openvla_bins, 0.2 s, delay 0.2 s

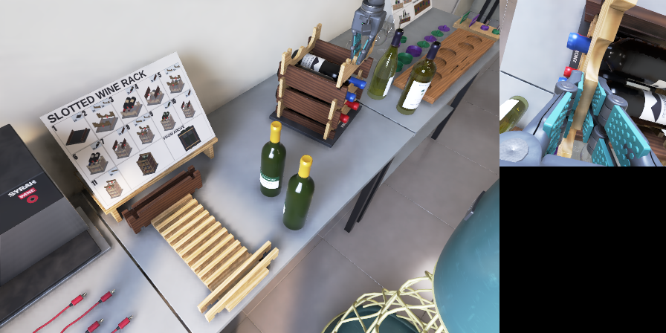R 359 -366 1075, 0 63 77, -81 -46 38, 12. Base. Camera 1708, 0 -63 -77

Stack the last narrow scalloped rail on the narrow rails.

128 131 131 129 127 129 0 128 128 128
